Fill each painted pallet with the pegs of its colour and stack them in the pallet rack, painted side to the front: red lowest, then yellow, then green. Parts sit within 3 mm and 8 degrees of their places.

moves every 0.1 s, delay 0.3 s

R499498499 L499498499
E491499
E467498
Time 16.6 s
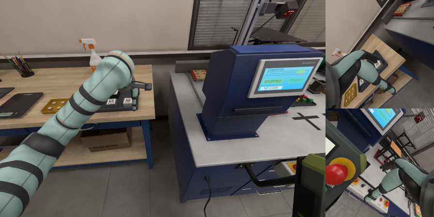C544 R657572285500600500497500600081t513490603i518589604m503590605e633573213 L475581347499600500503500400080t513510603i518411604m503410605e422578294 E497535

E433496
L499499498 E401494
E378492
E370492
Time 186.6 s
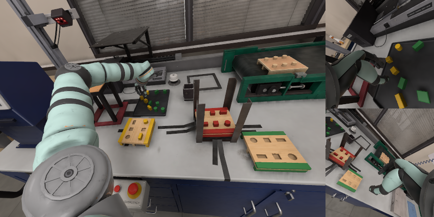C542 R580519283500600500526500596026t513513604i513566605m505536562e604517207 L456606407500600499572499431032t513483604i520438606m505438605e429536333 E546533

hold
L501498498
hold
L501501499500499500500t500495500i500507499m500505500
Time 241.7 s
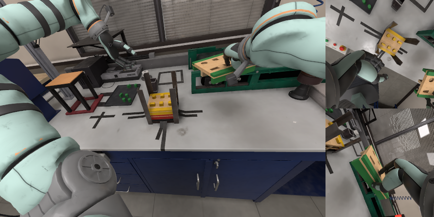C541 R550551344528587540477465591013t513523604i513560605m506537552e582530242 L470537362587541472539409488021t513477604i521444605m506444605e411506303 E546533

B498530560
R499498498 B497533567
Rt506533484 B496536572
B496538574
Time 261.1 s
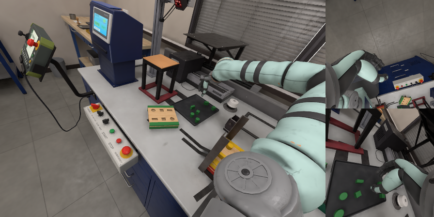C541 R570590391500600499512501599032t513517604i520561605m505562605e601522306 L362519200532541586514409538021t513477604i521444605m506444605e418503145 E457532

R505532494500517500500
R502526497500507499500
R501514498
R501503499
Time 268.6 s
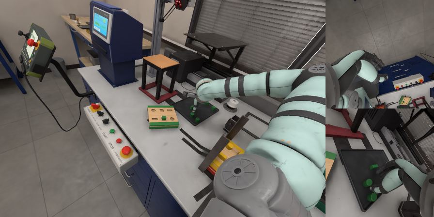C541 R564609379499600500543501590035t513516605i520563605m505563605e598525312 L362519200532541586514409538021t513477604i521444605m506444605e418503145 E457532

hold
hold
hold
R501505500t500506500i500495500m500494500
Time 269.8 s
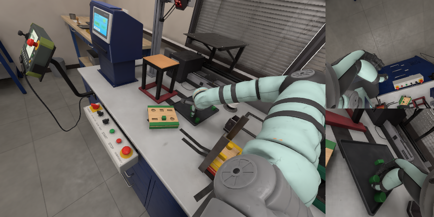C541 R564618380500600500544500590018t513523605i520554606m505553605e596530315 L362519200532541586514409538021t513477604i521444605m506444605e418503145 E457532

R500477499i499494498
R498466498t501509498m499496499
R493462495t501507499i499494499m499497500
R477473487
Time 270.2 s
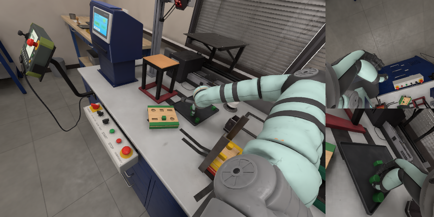C541 R564614379500600500544500590015t512526604i520554605m506552604e597529314 L362519200532541586514409538021t513477604i521444605m506444605e418503145 E457532

R461488480t502510498i499493499m500496499
R453496476t502511497i499493498m500496498
R453499475
R457502478t501509497i499494498m500497499
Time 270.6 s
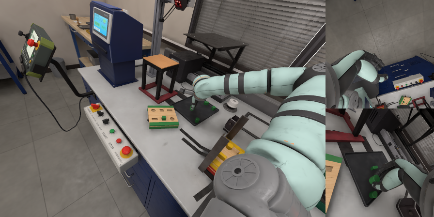C541 R556602376500600500544500590015t512525604i520554605m505552605e597523311 L362519200532540586514409538021t513477604i521444605m506444605e418503145 E457532

R464505481t501508497m500498499
R479511488
R492514494e491509509
R499510498t501508498e494505505
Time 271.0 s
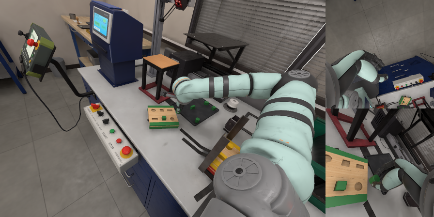C541 R537603366500600500545500590015t512525604i520554605m505551605e594532319 L362519200532541586514409538021t513477604i521444605m506444605e418503145 E457532

hold
hold
hold
R502503499500500504500
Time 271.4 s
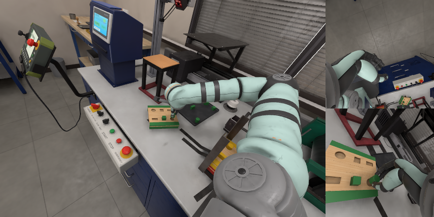C541 R533608364500600500545500590015t512525604i520554605m505551604e590537323 L362519200532541586514409538021t513477604i521444605m506444605e418503145 E457532

R503507499500500507500
R503507498
R502505499
R501505500
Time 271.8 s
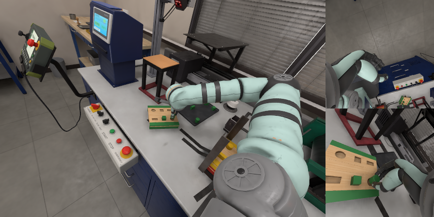C541 R533609364496600500544502590015t512525604i520554605m505551604e591537323 L362519200532541586514409538021t513477604i521444605m506444605e418503145 E457532

R501505500
R500502499
hold
hold
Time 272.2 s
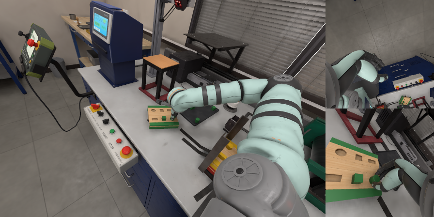C541 R533612364494600500544503590015t512525604i520554605m505551604e591537322 L362519200532541586514409538021t513477604i521444605m506444605e418503145 E457532

hold
hold
Rt501506499i499496499m500499500
Rt500502500i500499500
Rt500499500i500501500m500501500
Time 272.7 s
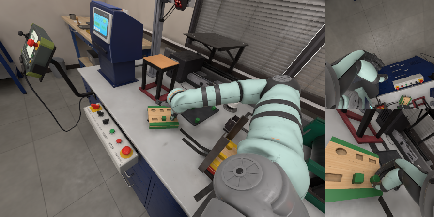C541 R533613364494600500544503590015t512525604i520554605m505551604e591538323 L362519200532541586514409538021t513477604i521444605m506444605e418503145 E457532

Rt500499500i500501500m500501500
Rt500498500i500502500m500502500
Rt500498500i500502500m500503500
Rt500494500i500506500m500507500
Ri500507500m500509500
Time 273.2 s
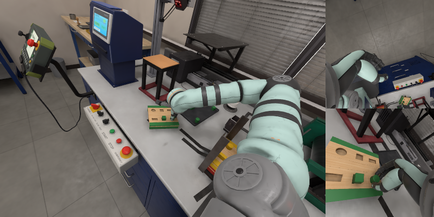C541 R533613364494600500544503590018t512523604i520555606m505552605e591538323 L362519200532541586514409538021t513477604i521444605m506444605e418503145 E457532

Rt501495500
hold
hold
hold
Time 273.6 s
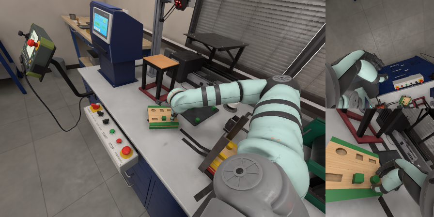C541 R533613364494600500544503590031t512518604i520562606m505560605e591538323 L362519200532541586514409538021t513477604i521444605m506444605e418503145 E457532

R501497500
R501488499
R503478499500502500500
R513475502500506500500
R526477504500509500500
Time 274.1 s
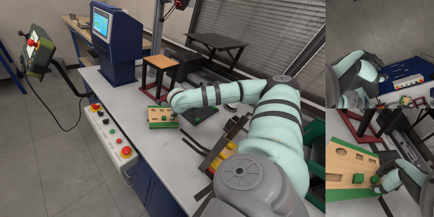C541 R533612364494600500544503590034t513516604i520563606m505563605e591538323 L362519200532541586514409538021t513477604i521444605m506444605e418503145 E457532

R540486507500513500500
R551495509500516499500
R555499509499516497500
R553501509499516496500
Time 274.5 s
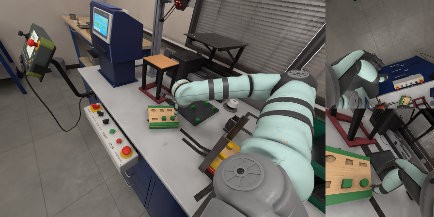C541 R539603365494600501551503586034t513516604i520563606m505563605e594531318 L362519200532541586514409538021t513477604i521444605m506444605e418503145 E457532

R541510507499513496500
R528519505499509497500
R514522503500506499500
R505520500
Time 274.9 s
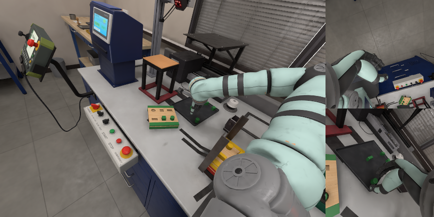C541 R562602369497600501571501571034t513516604i520563606m505563605e598523310 L362519200532540586514409538021t513477604i521444605m506444605e418503145 E457532

R501511499
hold
hold
hold
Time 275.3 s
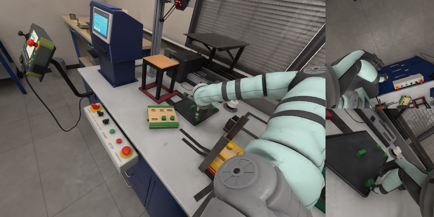C541 R569612370499600500577501563034t513516604i520563606m505563605e597526313 L362519200532541586514409538021t513477604i521444605m506444605e418503145 E457532

R501505499t500503500i500496499m500498500
R502512499t500509500i500491499m500493500
R502511499t500502500i500499500m500499500
R501507500t500506499i500498500m500498500
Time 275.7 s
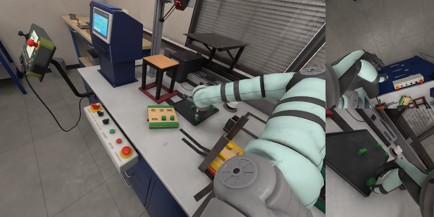C541 R569613370500600500577500564034t513516604i520563606m505563605e597526313 L362519200532541586514409538021t513477604i521444605m506444605e418503145 E457532

R501503499t500503500i500497500m500497500
R501500499i500496500
Rt500502500i500496500m500496500
R500497500t500501500i500498500
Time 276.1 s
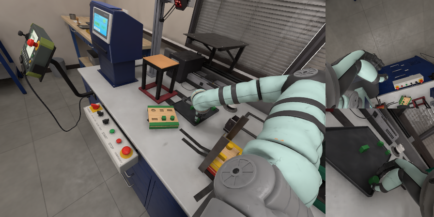C541 R570617370500600500577500564025t513521604i520559605m505559605e597529315 L362519200532541586514409538021t513477604i521444605m506444605e418503145 E457532

R500487499t500504499m500499500
R500476499t500506498i499498499m500499499
R497466499500499500500t500504499
R490462500500498500500t501504499i499497499m500498499
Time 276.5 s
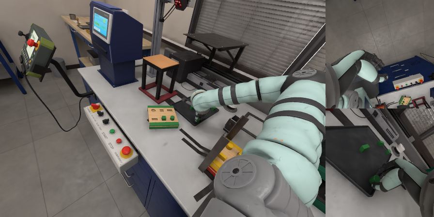C541 R570618370500600500577500564019t513524604i520555605m505555605e597529315 L362519200532541586514409538021t513477604i521444605m506444605e418503145 E457532

R472473502500497500500t501505499i500496499
R454489504500496500500t501507499i500495499m500497500
R446498506499495500500t501508498
R444499507500495500500t501509498i499494499m500496499
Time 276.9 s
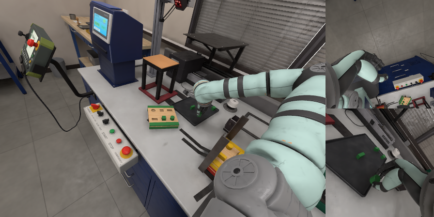C541 R567605370500600500576500565017t513525604i520555605m505554604e597523311 L362519200532541586514409538021t513477604i521444605m506444605e418503145 E457532

R444499505500495500500t501510497i499493498e472533530
R444499504500495500500t501511497m500496498e465528528
R444498504501495500500t501512497i499492498m500495498
R445499504501495500500
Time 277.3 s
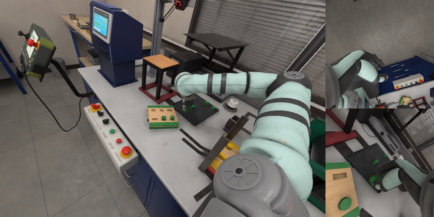C541 R545602373500600500572500570015t513526604i520555605m505553605e591536322 L362519200532541586514409538021t513477604i521444605m506444605e418503145 E457532

R450502504501495501500
R458505504500495501500
R475510502
R491514500501499501500
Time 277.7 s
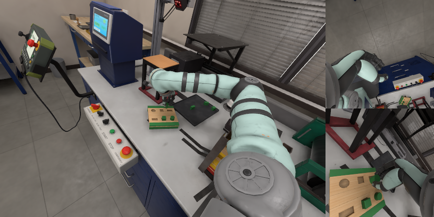C541 R520602376501600500566500575015t512526604i521554605m505553604e574547333 L362520200531541586514409538021t513477604i521444605m506444605e418503145 E457532

R500510499501499501500
Rt502508498i498494499m500498500
hold
Ri498494498m500497499
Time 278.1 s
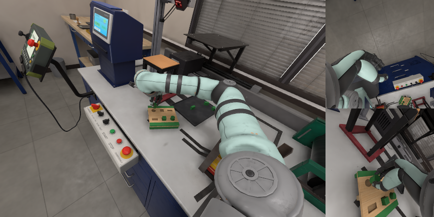C541 R508607377500600500563500578015t512526604i521554605m505553604e564553337 L362520200532541586514409538021t513477604i521444605m506444605e418503145 E457532

R500499500t502507498i499494498m500498499
R501503499501500501500t502506498i499495498
R502507497501500502500
R502506498t501508498i499494498
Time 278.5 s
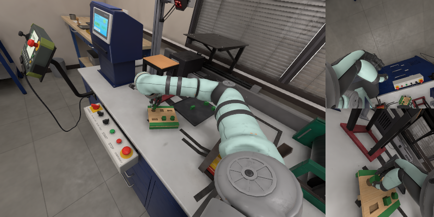C541 R508608377500600500562500578015t513526604i520555606m505553605e564554337 L362520200532541586514409538021t513477604i521444605m506444605e418503145 E457532

R501505499500500501500m500498499
R500505499
R501505499
R501503500
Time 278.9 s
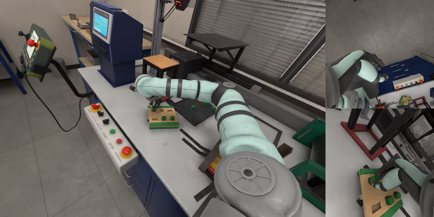C541 R508610376498600501562500578016t513526604i520555605m505553605e565555336 L362520200532540586514409538021t513477604i521444605m506444605e418503145 E457532

hold
hold
R501498499
hold
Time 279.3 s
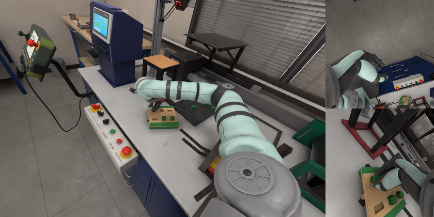C541 R508613376498600501562501578015t513526604i520554605m505553604e565556336 L362520200532541586514409538021t513477604i521444605m506444605e418503145 E457532

hold
Rt501504499i500497499m500499500
Rt500501500i500499500m500499500
Rt500499500i500501500m500501500
Rt500498500i500502500m500502500
Rt500498500i500502500m500503500
